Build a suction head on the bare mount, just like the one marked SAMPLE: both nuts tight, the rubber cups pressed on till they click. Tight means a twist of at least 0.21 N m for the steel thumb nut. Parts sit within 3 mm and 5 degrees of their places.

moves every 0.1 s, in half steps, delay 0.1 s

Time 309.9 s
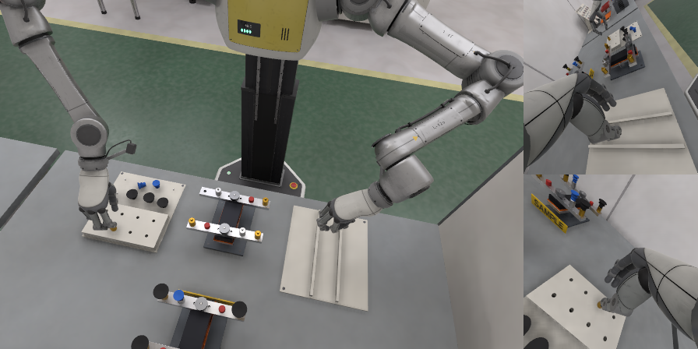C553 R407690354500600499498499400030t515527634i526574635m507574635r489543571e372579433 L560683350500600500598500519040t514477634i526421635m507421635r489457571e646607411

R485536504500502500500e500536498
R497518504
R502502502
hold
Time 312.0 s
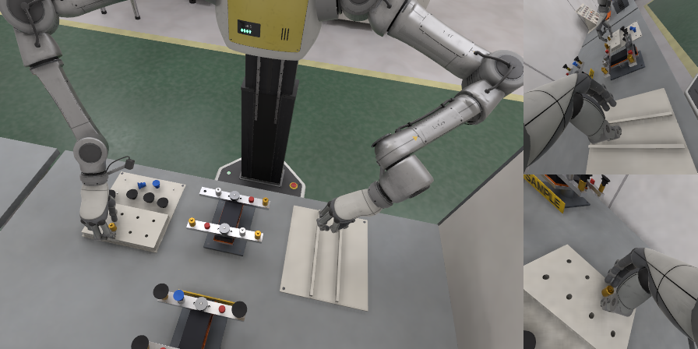C553 R404705354500600499497499400030t515527634i526574635m507574635r489543571e372594435 L560683350500600500598500519040t514477634i526421635m507421635r489457571e646607411

hold
Rt500503500i500497500m500497500
Rt501504500i500495500m500496500
Ri500495500m500496500
Rt501504500i500495500m500496500
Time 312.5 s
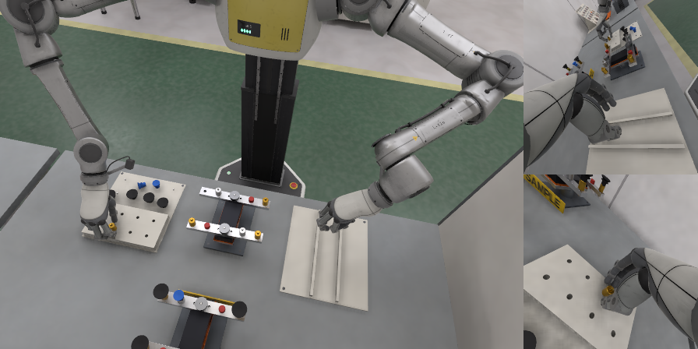C553 R404705354500600499497499400024t515530634i526570635m507571635r489543571e372594435 L560683350500600500598500519040t514477634i526421635m507421635r489457571e646607411

Ri500495500m500496500
Rt500503500i500495500m500496500
Rt500503500i500495500m500496500
R500498502t500503500i500495500m500496500
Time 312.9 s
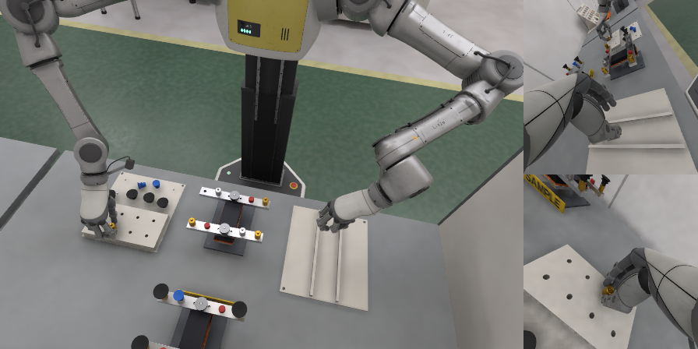C553 R404705354500600499497499400015t516534634i526564635m507566635r489543571e372594435 L560683350500600500598500519040t514477634i526421635m507421635r489457571e646607411

Rt501503500i500495500m500496500
Rt500501500i500499500m499500500
Rt501507498i499497498m500498498r500500499
Rt501513496i498494497m500495497r500500497
Rt502517495i498492497m500493497
